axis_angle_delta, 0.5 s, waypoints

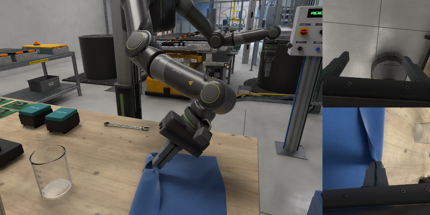R 368 -673 39, -57 -25 -78, -72 -31 62, 2. L 643 235 76, 0 0 -100, 0 -100 0, 110. Camera 538 -1069 361, -35 86 -38, 93 37 -2

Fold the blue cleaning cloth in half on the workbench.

right position: -0.1 0.0 0.0; rotation: 0.61 -0.79 0.02 0.2; gripper: 0.0
left position: -0.2 -0.1 0.1
